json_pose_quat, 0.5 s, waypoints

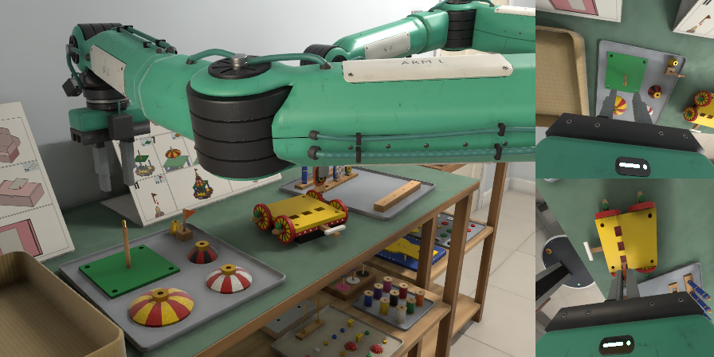R 596 1 124, 0 0 -100, 95 -30 0, 7. L 769 359 169, 0 0 -100, -19 -98 0, 30. Base. Camera 129 815 436, 56 -76 -33, -81 -59 0
{"right": {"position": [0.596, 0.001, 0.124], "rotation": [0.002, -0.807, -0.591, 0.000], "gripper": 0.007}, "left": {"position": [0.769, 0.359, 0.169], "rotation": [0.001, -0.995, 0.096, 0.002], "gripper": 0.030}, "base": [0.000, 0.000, 0.000]}

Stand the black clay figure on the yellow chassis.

{"right": {"position": [0.595, 0.004, 0.107], "rotation": [0.002, -0.807, -0.591, -0.002], "gripper": 0.000}, "left": {"position": [0.769, 0.358, 0.169]}}
